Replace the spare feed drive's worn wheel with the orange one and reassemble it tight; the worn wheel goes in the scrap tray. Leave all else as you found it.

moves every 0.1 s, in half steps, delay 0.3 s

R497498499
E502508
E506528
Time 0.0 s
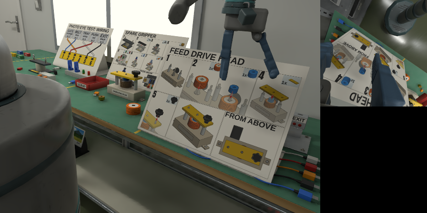C522 R541537387500600500406500533090e480407355

E512557
E518589
E525618
E529640
E532654
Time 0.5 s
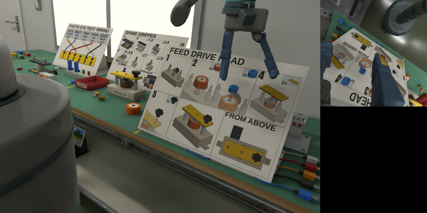C522 R541537387500600500406500533090e480407355

E533657
E531650
E528634
E523609
E516577
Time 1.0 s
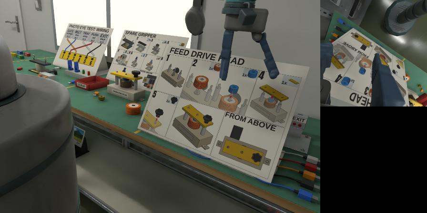C522 R541537387500600500406500533090e480407355

E509544
hold
hold
hold
hold
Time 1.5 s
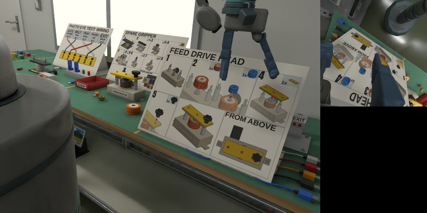C522 R541537387500600500406500533090e480407355

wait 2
E499496
E494479
E486450
E476416
E468386
E462366
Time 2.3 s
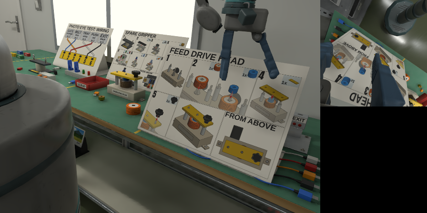C522 R541537387500600500406500533090e480407355

E460359
E462365
E468385
E476416
E486452
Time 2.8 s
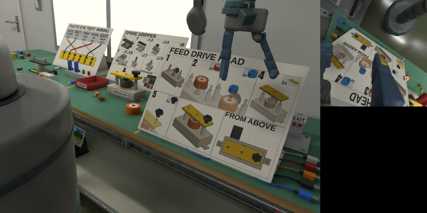C522 R541537387500600500406500533090e480407355

hold
hold
hold
hold
hold
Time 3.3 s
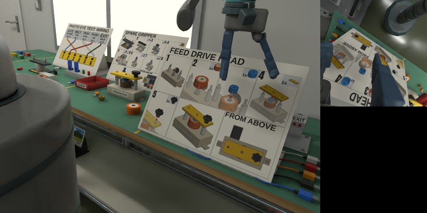C522 R541537387500600500406500533090e480407355

hold
B501501499
B504507494
B510518487
B517529479
B523538472
B527546466
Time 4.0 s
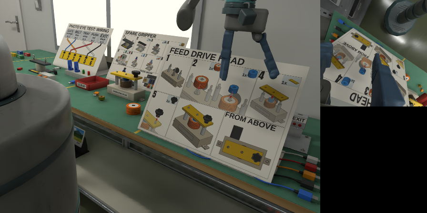C522 R541537386500600500406500534090e479407355

B531551461
B533554459
B533554459
B532552460
B530548463
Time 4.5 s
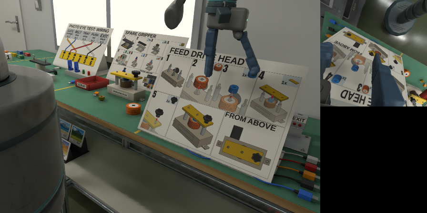C522 R532537393500600500410500544090e468407369

B525542469
B519534475
B513524483
B507512491
hold
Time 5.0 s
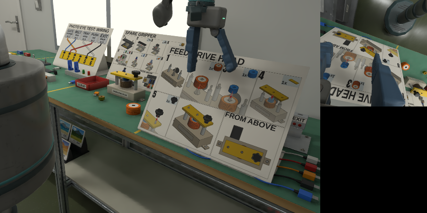C522 R523537403500600500417500556090e455407387

hold
hold
hold
R497492502
R496472501
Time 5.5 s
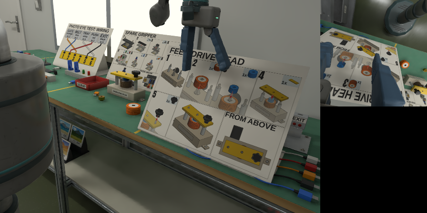C522 R520537404500600500419500559090e452407391

R496454498
R494462499
hold
hold
hold
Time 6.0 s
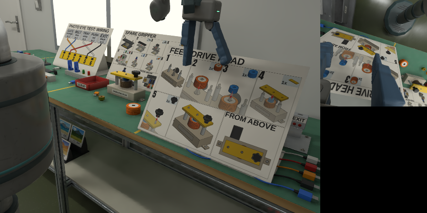C522 R520534405500600500419500559090e450405391

hold
hold
hold
R494494499
hold
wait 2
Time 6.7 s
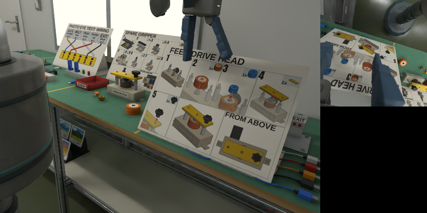C522 R520531404500600500419500559090e449405391

E502503
E511520
E526548
E539574
E543583
E536569
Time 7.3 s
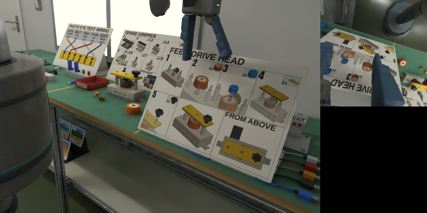C522 R520531404500600500419500559090e448404391

hold
hold
hold
hold
hold
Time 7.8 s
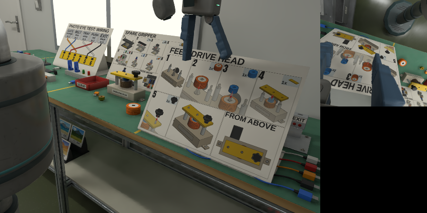C522 R520531404500600500419500559090e448404391

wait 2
R484496509499496498500
R470496520499490498496
R448496534500486500500
R436494545500482500494
R432494553500480500500
R433494555500480500500
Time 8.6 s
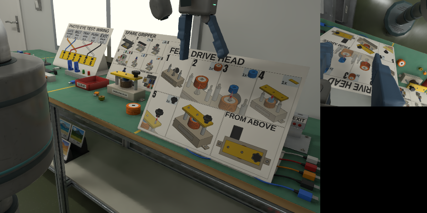C522 R517530407500600499417501556090e446403392

R434498555503480501500
R437500553503480501495
R437500551501478502500
R441498553500476500500
R446500559500472500500
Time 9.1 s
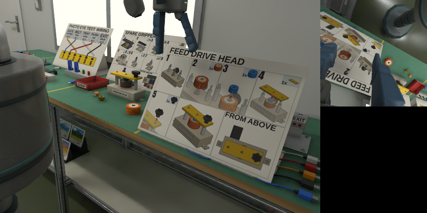C522 R500530421501600499409501540084e436399396

R454502563501470502495
R457504563502468502500
R460502562502468502497
R458498561502468502500
R459496562500468500500
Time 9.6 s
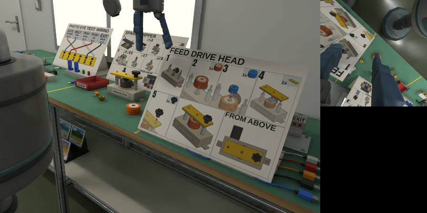C522 R486531436501600499401501517074e429397402

R465498554500474500500
R475498540502482502500
R485498520502490502500
hold
hold
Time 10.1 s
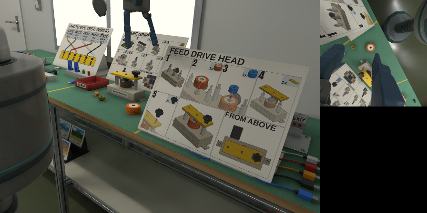C522 R476531452501600499401501488071e426398409

hold
hold
hold
R500498498
hold
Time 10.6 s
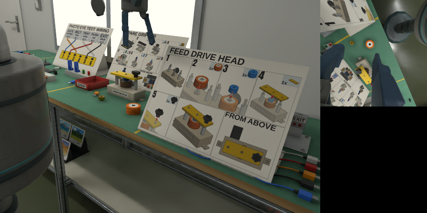C522 R474531455500600500401500484071e426398410

R500500500
hold
R498498500
hold
R495500505500498500497
R493506519500496500500
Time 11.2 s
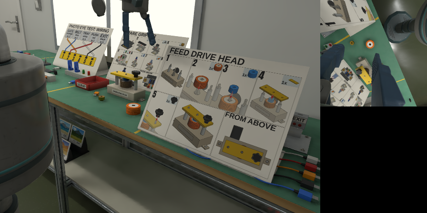C522 R475531455500600500401500484071e426398410

R491514539500494500493
R488520559500490498500
R487524569502488498496
R489524571502486500500
R494524570502486500495
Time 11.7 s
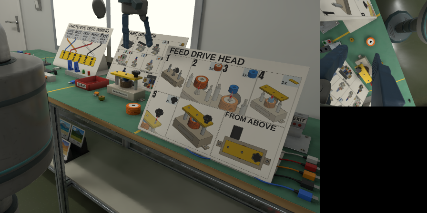C522 R473534461500600499402500480064e427400413

R496526567502488501500
R496532563502488501497
R494538559500490500500
R496544556500490500500
R499546555503490499500
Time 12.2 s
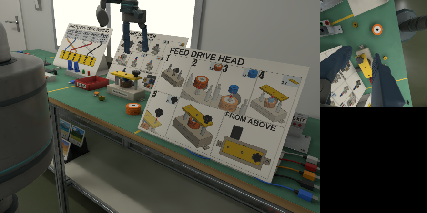C522 R472541481500600500405500469052e431407427

R503542548503492499496
R502530538503494499500
R501516522502496501500
hold
R498498499
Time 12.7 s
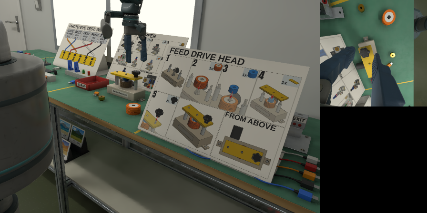C522 R472554495500600499408500461048e435418440

hold
hold
hold
R501500498
R501504498
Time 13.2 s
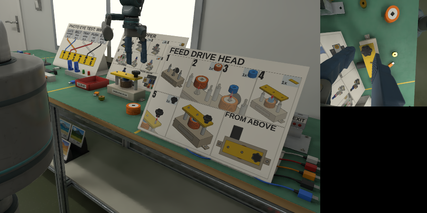C522 R472555497500600500409500459048e436421443

R501508498
R501508498501500498500
R501508498
R501510498
R501510498
R501510498
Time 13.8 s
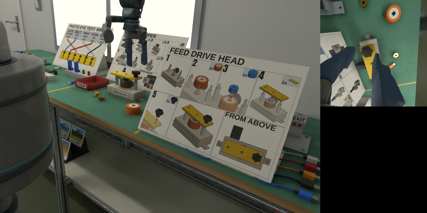C522 R472557498500600500409500459048e436422443

R501510498
R501510498
R501508498
R501508498
R501508498
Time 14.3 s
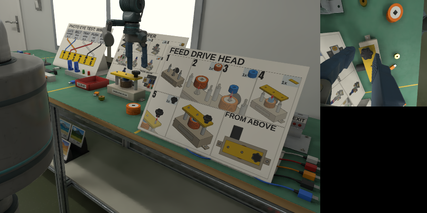C522 R472561498501600500409500459048e437424445

R498510499
R498510499
R501508498
R501506498
R501508498
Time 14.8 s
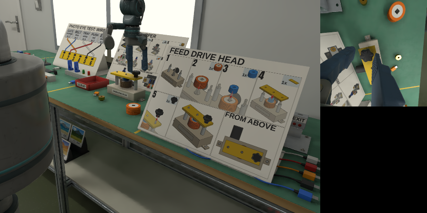C522 R473563498501600500409501460048e438426446

R499510497
R499510497
R499508497
R499506497
hold
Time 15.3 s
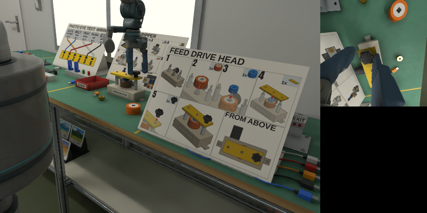C522 R473567498501600500409501459048e439427447

hold
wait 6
R500498500
hold
R501496498
R501496498
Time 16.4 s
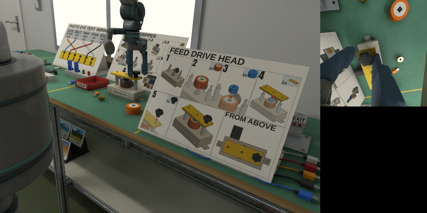C522 R473568498501600500409501459048e440428448

hold
R499498497
hold
hold
hold
hold
hold
R498496499500500500491
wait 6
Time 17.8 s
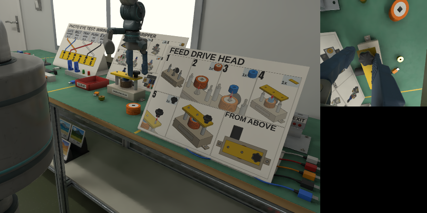C522 R473568498501600500409501459048e440428448

hold
R499498497500500500491
hold
R499498497
hold
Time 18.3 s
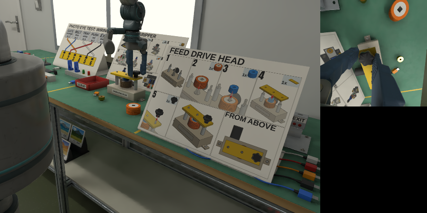C522 R473568498501600500409500459039e440428448

R499498497500500500490
R499498497500500500490
R499498497501500498490
hold
hold
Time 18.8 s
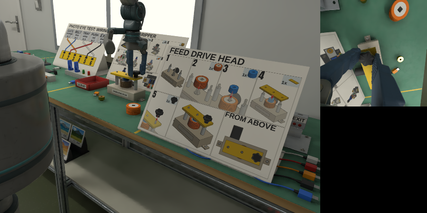C522 R473568498500600500409500459034e440429448

hold
R499498497501496498500
R499498497501492498500
R499498497501490498500
R499498497501490498500
R499498497501490498500
R499498497501490498500
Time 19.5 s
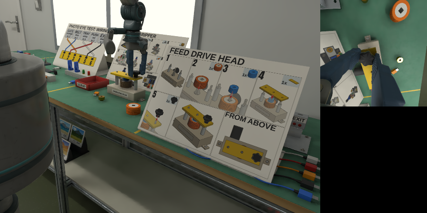C522 R473568498500600500410500456034e440429448

hold
hold
hold
hold
hold
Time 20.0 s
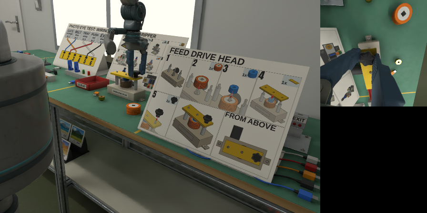C522 R473568497500600500413500450034e440429448

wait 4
R499498497501490498500
R499496497501474498500
R498496499501462498500
R497496500501458498500
R499496502501458498500
R499496504501458499500
R498496504501456499500
R496498501500506500500
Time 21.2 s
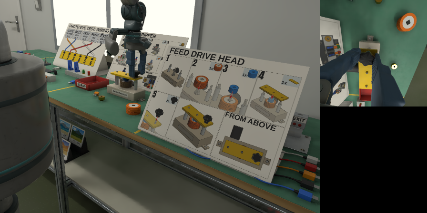C522 R474568497500600500428500431034e440428448

hold
hold
R496498501500500500500
hold
R499498498500500500518
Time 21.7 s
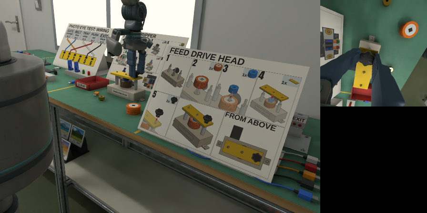C522 R474568496500600500436500423034e441428447

hold
hold
hold
hold
hold
R498498501500502500500
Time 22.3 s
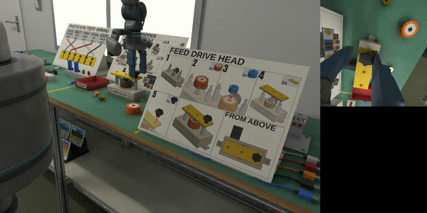C522 R474568496500600500436500423052e441428447

R497498503500504500500
R497496505
R497496505
R497496505
hold
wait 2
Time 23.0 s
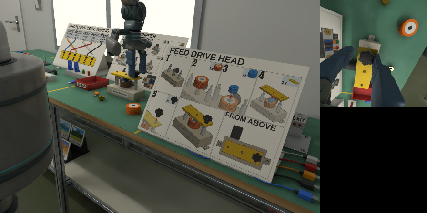C522 R474568497500600499435499424052e440429448

R501496502502500499460
R500496500502500499460
R500496500502500499460
R500498500500500500460
R500498500500500500466
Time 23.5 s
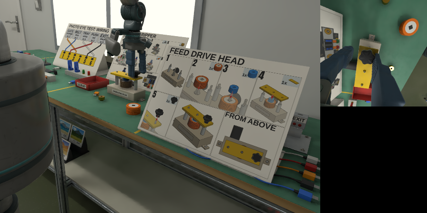C522 R473568497500600500435500424052e440429448

R499498498
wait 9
R499498498500496500500
R499498498500486500500
R499498498500480500500
R499496498500478500500
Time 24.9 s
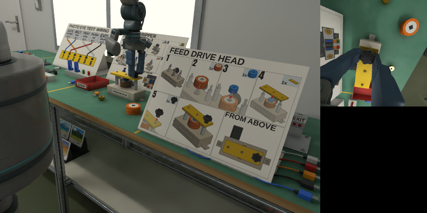C522 R474568497500600500435500424033e440429448

R497496500500478500500
R498496501500478500500
R498496501500476500500
R498496501500476500500
R498496501500478500500
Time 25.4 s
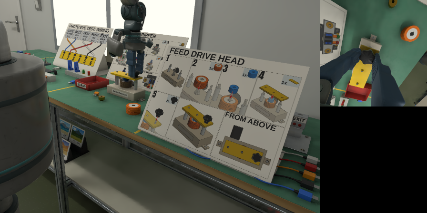C522 R474568497500600500448500415033e440428448

R498496501500478500500
R498496501500476500500
R498496501500476500500
R496496501500478500500
R498496501500478500500
